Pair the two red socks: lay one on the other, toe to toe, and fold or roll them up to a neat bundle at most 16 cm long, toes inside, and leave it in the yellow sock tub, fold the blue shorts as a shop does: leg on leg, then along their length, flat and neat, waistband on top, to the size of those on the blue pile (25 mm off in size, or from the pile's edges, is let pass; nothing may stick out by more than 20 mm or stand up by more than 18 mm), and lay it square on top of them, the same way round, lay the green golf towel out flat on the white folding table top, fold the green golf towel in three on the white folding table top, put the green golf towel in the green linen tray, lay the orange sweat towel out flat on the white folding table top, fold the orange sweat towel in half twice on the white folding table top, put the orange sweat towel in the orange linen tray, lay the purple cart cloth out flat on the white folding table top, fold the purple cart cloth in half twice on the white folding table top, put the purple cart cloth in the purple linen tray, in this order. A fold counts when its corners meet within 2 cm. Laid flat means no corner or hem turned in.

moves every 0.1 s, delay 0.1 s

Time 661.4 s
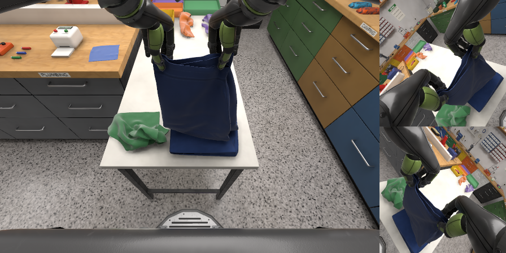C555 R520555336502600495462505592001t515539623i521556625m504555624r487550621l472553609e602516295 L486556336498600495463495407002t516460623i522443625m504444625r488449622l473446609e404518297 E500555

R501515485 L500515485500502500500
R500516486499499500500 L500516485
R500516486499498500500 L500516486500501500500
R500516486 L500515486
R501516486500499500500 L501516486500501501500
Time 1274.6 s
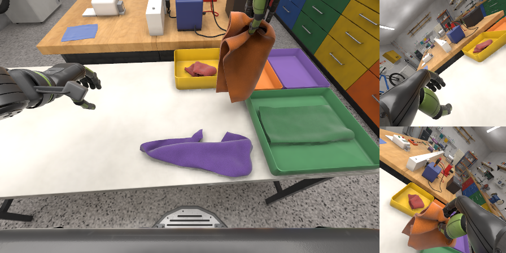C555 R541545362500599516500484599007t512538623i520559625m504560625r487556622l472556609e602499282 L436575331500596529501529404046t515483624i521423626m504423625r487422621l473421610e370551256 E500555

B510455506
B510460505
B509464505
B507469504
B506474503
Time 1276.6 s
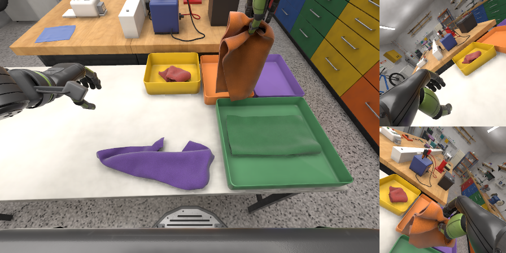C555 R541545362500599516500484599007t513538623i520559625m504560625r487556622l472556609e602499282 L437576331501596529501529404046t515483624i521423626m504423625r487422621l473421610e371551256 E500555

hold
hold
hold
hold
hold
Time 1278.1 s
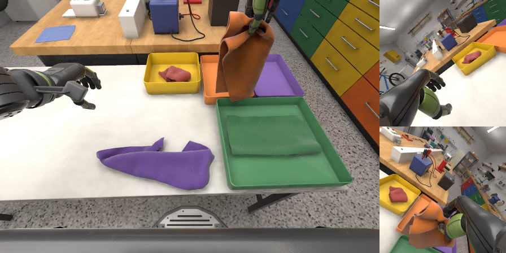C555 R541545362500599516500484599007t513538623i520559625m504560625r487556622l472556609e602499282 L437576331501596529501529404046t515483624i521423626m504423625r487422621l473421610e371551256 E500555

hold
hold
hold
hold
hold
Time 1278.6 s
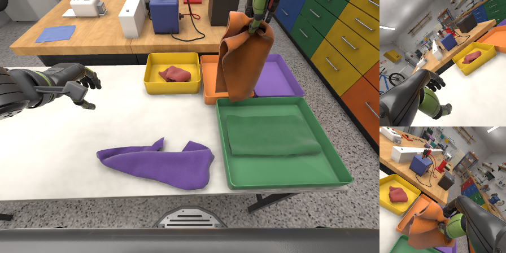C555 R541545362500599516500484599007t513538623i520559625m504560625r487556622l472556609e602499282 L437576331501596529501529404046t515483624i521423626m504423625r487422621l473421610e371551256 E500555

hold
hold
hold
hold
hold
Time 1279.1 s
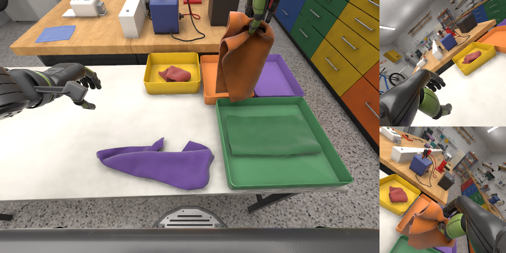C555 R541545362500599516500484599007t513538623i520559625m504560625r487556622l472556609e602499282 L437576331501596529501529404046t515483624i521423626m504423625r487422621l473421610e371551256 E500555

hold
hold
hold
hold
B500502500
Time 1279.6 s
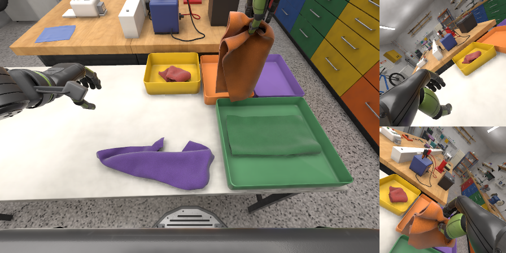C555 R541545362500599516500484599007t513538623i520559625m504560625r487556622l472556609e602499282 L437576331501596529501529404046t515483624i521423626m504423625r487422621l473421610e371551256 E500555

B499507500
B498513500
B498518500
B498523500
B497529500
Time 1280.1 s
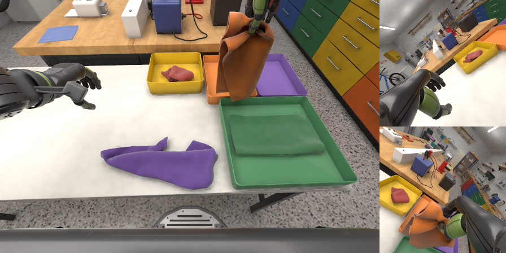C555 R541545362500599516500484599007t513538623i520559625m504560625r487556622l472556609e601499282 L436575331500596529501529404046t515483624i521423626m504423625r487422621l473421610e370551256 E500555

B496533500
B496538500
B495542500
B495546500
B494550501
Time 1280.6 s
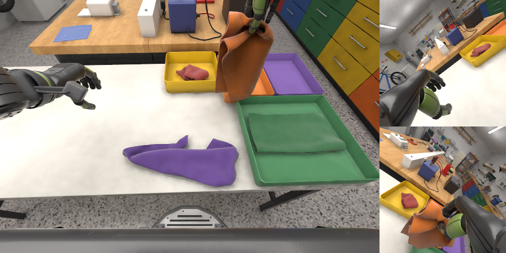C555 R541545362500599516500484599007t513538623i520559625m504560625r487556622l472556609e602499282 L436575331500596529501529404046t515483624i521423626m504423625r487422621l473421610e370551256 E500555

B494553501
B494556500
B493559500
B493561500
B493563500
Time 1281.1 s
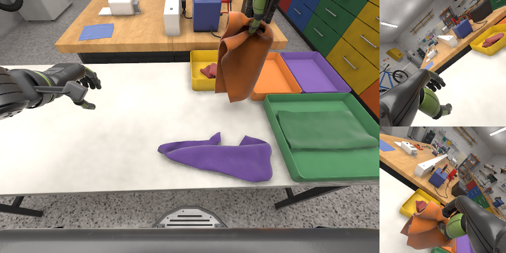C555 R541545362500599516500484599007t513538623i520559625m504560625r487556622l472556609e602499282 L436576331500596529501529404046t515483624i521423626m504423625r487422621l473421610e370551256 E500555

B493565500
B492566501
B492566501
B493566500
B493566500
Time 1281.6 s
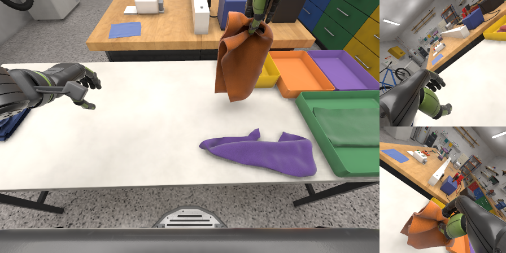C555 R541545362500599516500484599007t513538623i520559625m504560625r487556622l472556609e602499282 L437576331501596529501529404046t515483624i521423626m504423625r487422621l473421610e371551256 E500555

B493565500
B493564500
B493562500
B493561501
B493558501
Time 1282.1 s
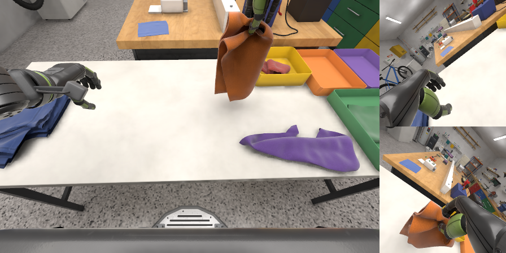C555 R541545362500599516500484599007t513538623i520559625m504560625r487556622l472556609e599499282 L437576331501596529501529404046t515483624i521423626m504423625r487422621l473421610e367551255 E500555

B494555500
B494552500
B494548500
B495544500
B496540500
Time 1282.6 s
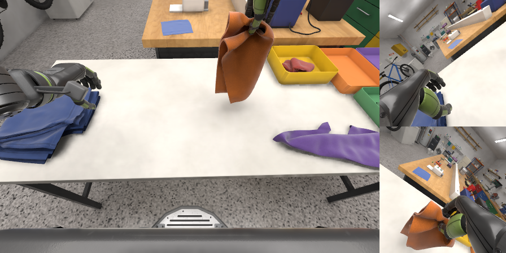C555 R541545362500599516500484599007t513538623i520559625m504560625r487556622l472556609e603499282 L437576331501596529501529404046t515483624i521423626m504423625r487422621l473421610e371551256 E500555

B496536500
B496531500
B497526500
B498521500
B498515500
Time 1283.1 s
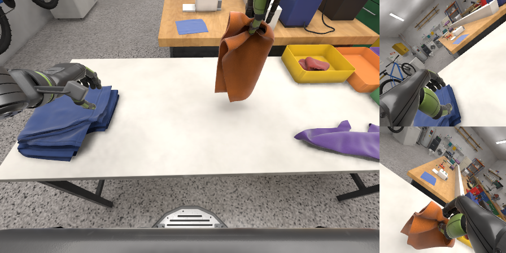C555 R541545362500599516500484599007t513538623i520559625m504560625r487556622l472556609e603499282 L437576331501596529501529404046t515483624i521423626m504423625r487422621l473421610e371551256 E500555

B499510500
B500505500
hold
hold
hold
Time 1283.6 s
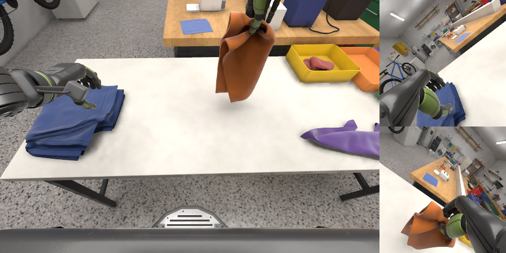C555 R541545362500599516500484599007t513538623i520559625m504560625r487556622l472556609e603499282 L437576331501596529501529404046t515483624i521423626m504423625r487422621l473421610e371551256 E500555

hold
hold
hold
hold
R502499499
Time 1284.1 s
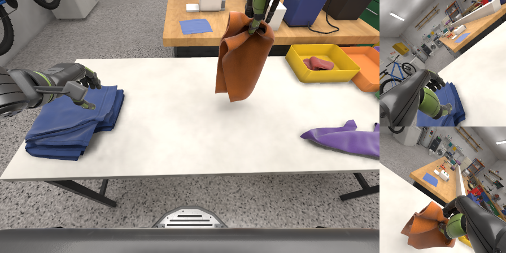C555 R541545362500599516500484599007t513538623i520559625m504560625r487556622l472556609e602499282 L437576331501596529501529404046t515483624i521423626m504423625r487422621l473421610e371551256 E500555

hold
hold
hold
hold
hold
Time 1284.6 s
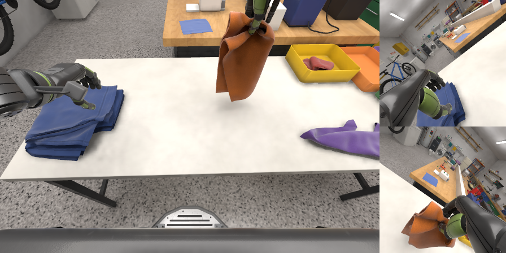C555 R541545362500599516500484599007t513538623i520559625m504560625r487556622l472556609e602499282 L436576331501596529501529404046t515483624i521423626m504423625r487422621l473421610e371551256 E500555

hold
hold
hold
hold
hold
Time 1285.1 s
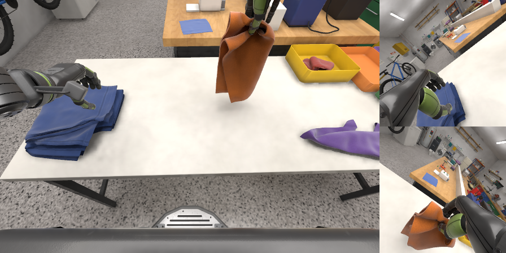C555 R541545362500599516500484599007t513538623i520559625m504560625r487556622l472556609e602499282 L437576331501596529501529404046t515483624i521423626m504423625r487422621l473421610e371551256 E500555

hold
hold
R499499491501500500500
R498500483502500500500
R497501476503500500500
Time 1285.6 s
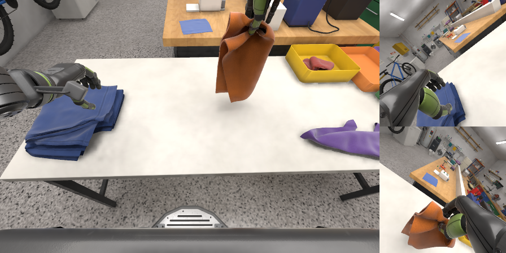C555 R541546361500599517500483599007t513538623i520559625m504560625r487556622l472556609e603499282 L437576331501596529501529404046t515483624i521423626m504423625r487422621l473421610e371551256 E500555

R497503472
R497505472502501501500
R497509474e504497491
R497511479
R498513484 L501499499
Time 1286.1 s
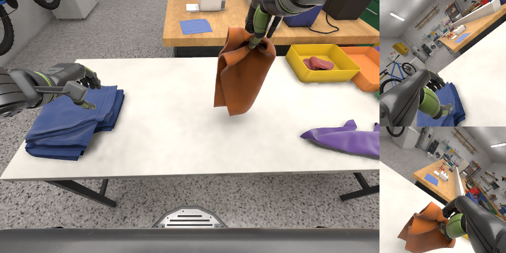C555 R539548347500598521501479598007t513538623i520559625m504560625r487556622l472556609e606498277 L436576331501596529501529404046t515483624i521423626m504423625r487422621l473421610e370551256 E500555

R499517488499500500500
R500521492498500500500
R501523496497500500500
R502524501497500500500e498505509
R501522508497500500500e495505511
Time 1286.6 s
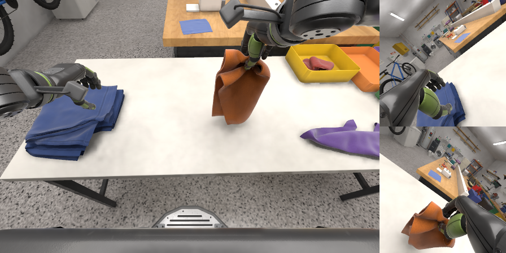C555 R538559342500598519501481598007t513538623i520559625m504560625r487556622l472556609e607500278 L437576331501596529501529404046t515483624i521423626m504423625r487422621l473421610e371551256 E500555

R500519515498500500500e494507514
R501518520499500500500t504515495e494509515
R501518522499500500500e493509515
R501518520499500500500
R501517518499500500500i500490497m500494498e497515516
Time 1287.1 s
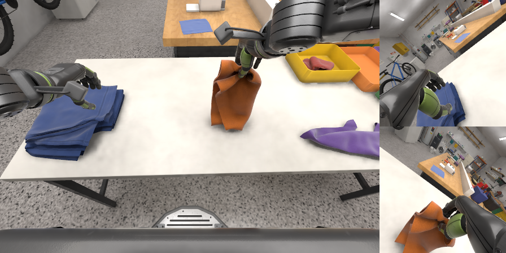C555 R538570350500599514501486599007t513538623i520559625m504560625r487556622l472556609e604504285 L437575331501596529501529404046t515483624i521423626m504423625r487422621l473421610e371551256 E500555

R501517517499500500500e499519517
R501517518t504516495
R501517518499500500500i499490496r500498499l500499500
R501517517t504517494
R501517517i499489496m500494498r500497499
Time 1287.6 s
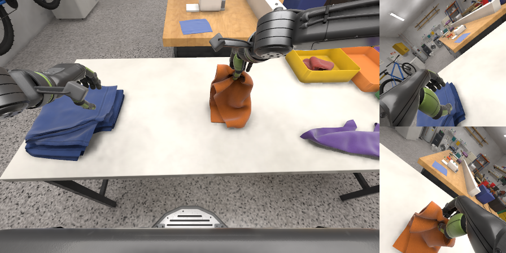C555 R538581361501599512500488599007t513538624i521559626m504559625r487555622l472556609e602512294 L437576331501596529501529404046t515483624i521423626m504423625r487422621l473421610e370551256 E500555

R501517518500500501500
R501517519
R501517518499500500500
R501517518
R500517518
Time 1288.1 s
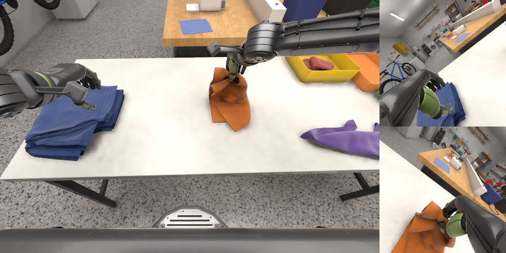C555 R538591371500600510500490600006t513538624i520559626m504559626r487554622l472555609e598519300 L437576331501596529501529404046t515483624i521423626m504423625r487422621l473421610e370551256 E500555

R501517517m501494497
R501517517500500500500e494519510
R501517518
R501517517
R501517517
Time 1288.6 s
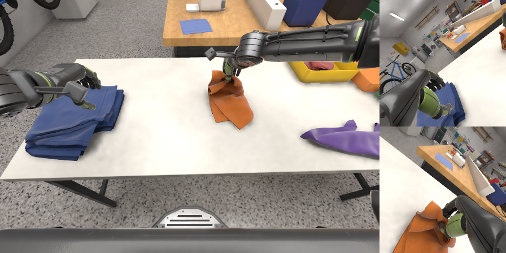C555 R538601381500600509500491600006t513538624i521559626m504559625r487554622l472555609e593528306 L437576331501596529501529404046t515483624i521423626m504423625r487422621l473421610e371551256 E500555

R501517516
R500516513
R501514511
R501510508
R501506505
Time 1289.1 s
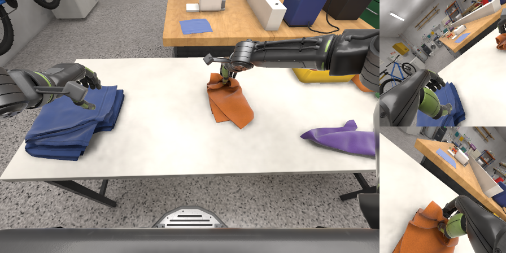C555 R538611390500600509500491600006t513538624i521559626m504559625r487554622l472555609e588536310 L437576331501596529501529404046t515483624i521423626m504423625r487422621l473421610e371551256 E500555

R501502502
hold
hold
R501499501
R501500503499501500500t503511496i500493497m500497498r500501500l500502500
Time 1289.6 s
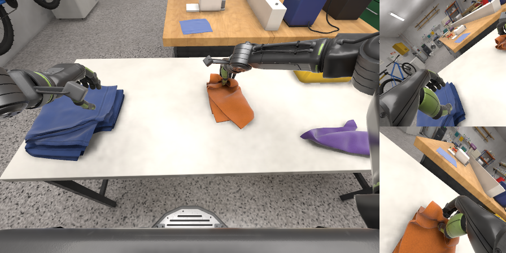C555 R538612392500600509500491600006t513538624i521559626m504559625r487554622l472555609e587537311 L437576331501596529501529404046t515483624i521423626m504423625r487422621l473421610e371551256 E500555

R500501505498500501500t502501499i500499499m500502499r500506500l500506500
R500501507498500501500t502493501i500504500m500505500r501508499l500508500
R501501508t502484501i500512500m500512500r501513499l500516500
R501502508498500500500t502490501i500507500m500507500r500508500l500508500
R501502508t501483500i500514500m500513500r500511500l499515500
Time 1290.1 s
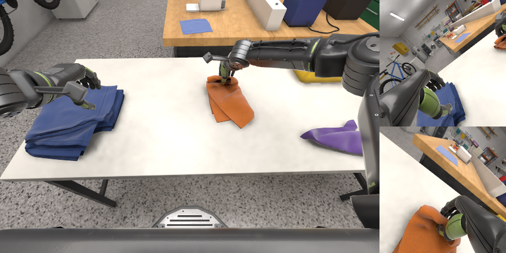C555 R538614396500600505500495600028t515525625i521568625m504569625r488566621l472569610e584540312 L437576331501596529501529404046t515483624i521423626m504423625r487422621l473421610e371551256 E500555

R501501507499500500500t500496500i500503500m500503500r500505500l500505500
R501500504499500500500t500492500i500509500m500508500r500511500l501511500
R501500502
hold
Ri500501500
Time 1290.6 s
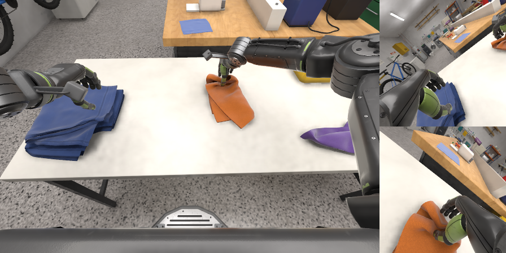C555 R538615398500600503500497600046t515516625i521578625m504577625r487578621l473580610e582541313 L437576331501596529501529404046t515483624i521423626m504423625r487422621l473421610e371551256 E500555

hold
hold
R501498506
R502496513e487502504
R502492511e490500503
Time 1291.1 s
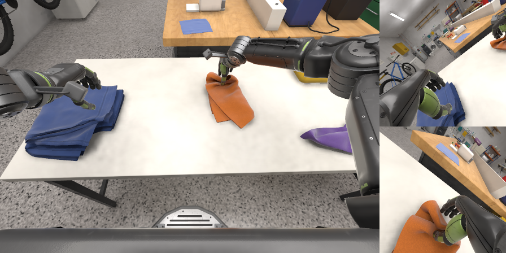C555 R538614400500600503500497600048t515515625i521578625m504578625r487579621l473581610e581542314 L437576331501596529501529404046t515483624i521423626m504423625r487422621l473421610e371551256 E500555

R502485505501501500500l500499500
R504476498502503500500
R505467492502504500500t500501500i500499500m500499500r500499500
R506466488502505500500
R506470485502505500500t500502500e510476492
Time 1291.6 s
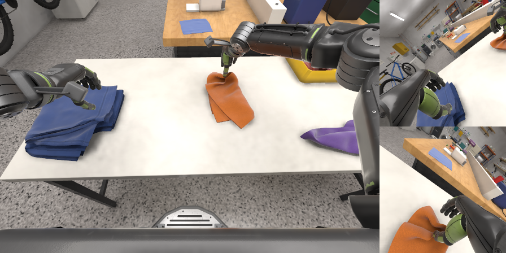C555 R540603401500600506505494600047t515516625i521578625m504578625r487578621l473580610e581537313 L437576331501596529501529404046t515483624i521423626m504423625r487422621l473421610e371551255 E500555

R507479484501506500500t500501500e509480492
R507486484500506500500l500499500
R506491483499506500500
R507492481499506500500i500499500m500499500r500499500
R508492479500507500500
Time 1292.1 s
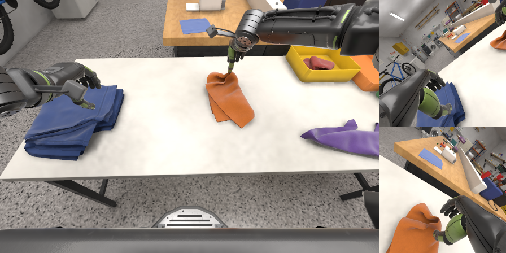C555 R543593393501600507516493598046t516517625i521577625m504577625r487578621l473579610e587526309 L437575331501596529501529404046t515483624i521423626m504423625r487422621l473421610e371550256 E500555

R508492477500508500500t500502500
R508494475499508500500t499501500
R508495473499508500500t499501500i500499500r500499500l500499500e510488491
R508495471499508500500
R509495469499509500500
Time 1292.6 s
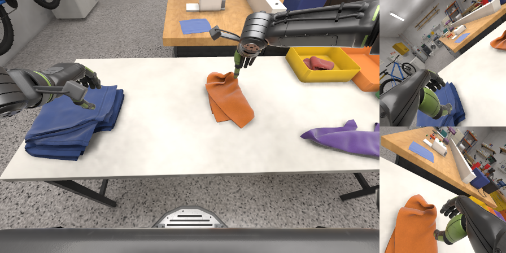C555 R547591379502600507531493595044t515518625i521576626m504576625r487577622l473579610e593521304 L437575331501596529501529404046t515483624i521423626m504423625r487422621l473421610e371551256 E500555

R509496467499509500500
R510496465499510500500e510491489
R510497463498510500500e510491488
R510498463498510501500m500499500e510493489
R509498465498509501500
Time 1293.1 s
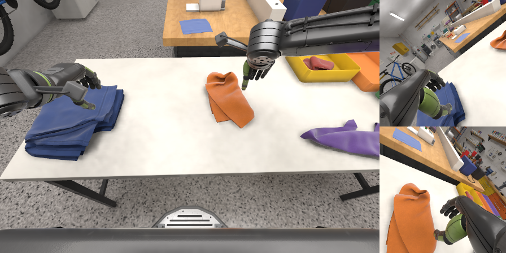C555 R552589361502600505548494588043t515518625i521576626m504576625r487576622l473578610e600516298 L437575331501596529501529404046t515483624i521423626m504423625r487422621l473421610e371550256 E500555

R508498469498508500500
R507499477499506500500
R505500484499504500500
hold
R501499497499501500500
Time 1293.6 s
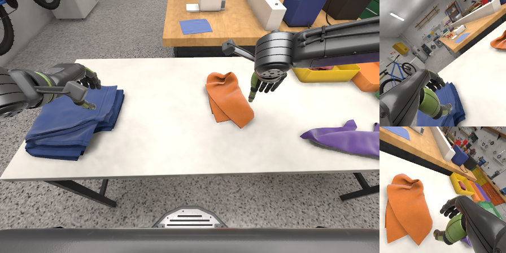C555 R556589348502600503558496582043t515518625i521576626m504575625r487576622l473578610e604515293 L437576331501596529501529404046t515483624i521423626m504423625r487422621l473421610e370551256 E500555

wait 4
R500499499
hold
R500499499
hold
hold
R498503497500503501500t500501500i500499500r500499500l500499500
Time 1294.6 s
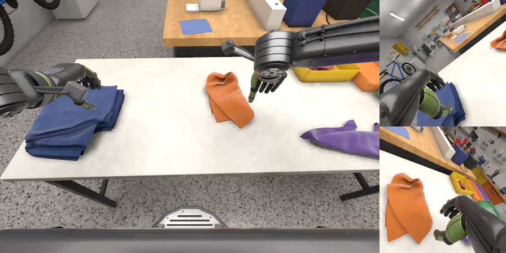C555 R555589348502600502558497581043t515518625i521576626m504575625r487576622l473578610e604515293 L437576331501596529501529404046t515483624i521423626m504423625r487422621l473421610e371551256 E500555

R496507495500505501500t500502500
R494512493500507501500t500501500m500499500
R493516491499509501500t500501500m499500500r500499500l500499500e485503512
R492518490499510501500i500499500m500499500r500499500
R492519490499510501500t500502500r500499500l500499500
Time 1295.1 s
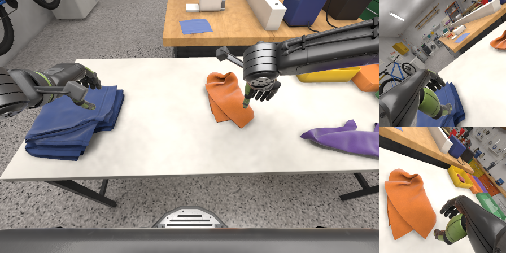C555 R552595345501600501568498573041t515519625i521575625m504575625r487575622l473577610e600516297 L437576331501596529501529404046t515483624i521423626m504423625r487422621l473421610e370551256 E500555

R493520492499509501500t500501500m500499500r500499500
R495521494500508501500m500499500
R497521495500507500500
R498521496500505500500
R499522498500504500500e499522509
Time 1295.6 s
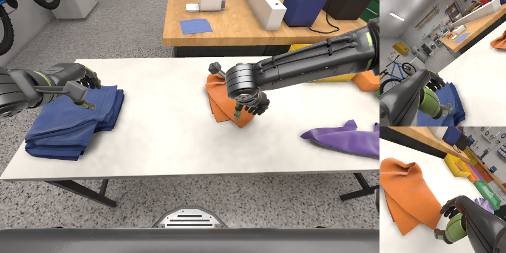C555 R549607342500600500578500562039t515520625i521574625m504574625r488574622l472577610e593522304 L437575331501596529501529404046t515483624i521423626m504423625r487422621l473421610e371551256 E500555

R501522499500503500500e500523507
R502519499500502500500
R501516499
R500511500500501501500
R501509499e502511502
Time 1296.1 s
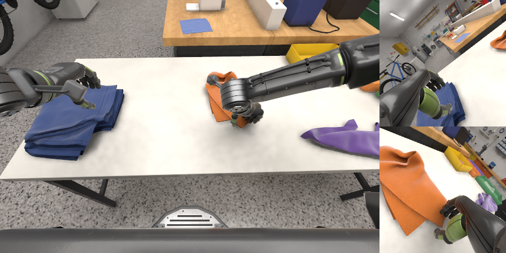C555 R549617342500600500581500559039t515520625i521574625m504574625r488574622l472577610e592531308 L437575331501596529501529404046t515483624i521423626m504423625r487422621l473421610e371551256 E500555

Re502509501
hold
hold
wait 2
R501500500
R501501500
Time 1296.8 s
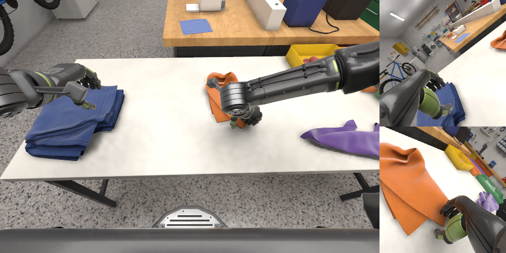C555 R549620342500600500581500558039t515520625i521574625m504574625r488574622l472577610e592534308 L437576331501596529501529404046t515483624i521423626m504423625r487422621l473421610e371551256 E500555

R501502499
R500502499
R500502499
hold
R501501499500500500500i501499500
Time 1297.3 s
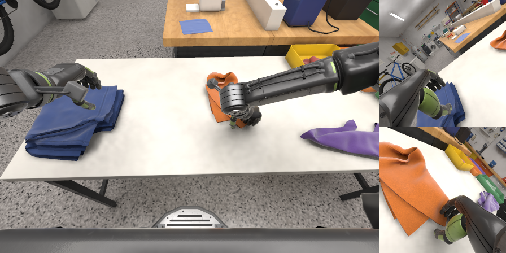C555 R549620342500600500581500558039t515520625i521574625m504574625r488574622l472577610e592535309 L437576331501596529501529404046t515483624i521423626m504423625r487422621l473421610e371551256 E500555

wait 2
Rt500501500r500496500l500496500
R501501499t500506499i500497500m500499500r500494500l500493500
R502501500t500506500i500495500m500496501r500496500l500497500
Ri500495500r500497500l500497500
R502501500t500504500i500495500m500496500r500496500l500496500
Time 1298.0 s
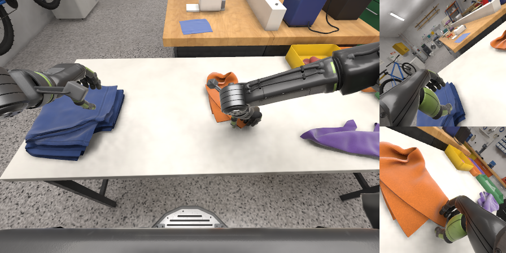C555 R549621342500600500581500558031t515525624i521571626m504571625r488569622l472572610e592535309 L437576331501596529501529404046t515483624i521423626m504423625r487422621l473421610e371551256 E500555

R502502500t500501500i500497500r500495500l500495500
R502501500t500505499i500497500r500495500l500495500
R502501500t500504500i500495500m500496500
R502501500t500504500i500494500r500496500l500495500
R503501500t500503500i500494499m500496500
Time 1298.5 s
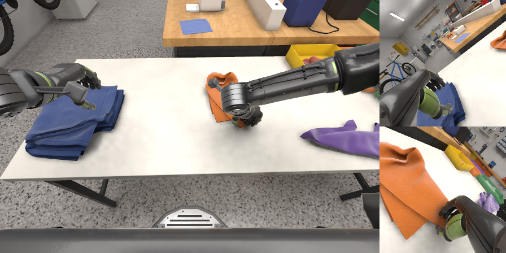C555 R550621343500600500581500558021t515530624i521566626m504566625r488563622l472566610e593535308 L437576331501596529501529404046t515483624i521423626m504423625r487422621l473421610e371551256 E500555

Rt500504500i500494500m500496501r500495500l500495500
R502501500t500504500i500494500m500496501
R502501500t500504500m500496500r500495500l500494500
R502502500t500505500i500493500m500495500r500495500l500494500
R502502499t500505500i500493499m500495500r500495500l500494499
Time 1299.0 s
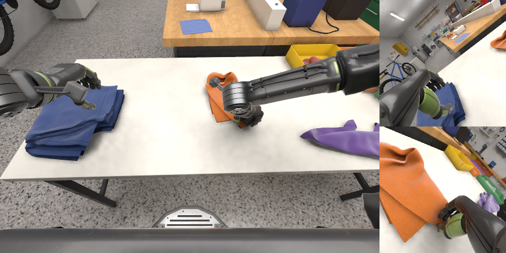C555 R551620344500600500581500558011t515534625i521560626m504560625r488557622l472558610e593535308 L437576331501596529501529404046t515483624i521423626m504423625r487422621l473421610e371551256 E500555

R502501499t500506500i500492499m500495500r500495500l501493499
Rt500507499i500495499m500495500r500495500l501494500
Rt500509499i500497499m500495500r500495500
Rt500504499m500495500r500495500
Rm500494500
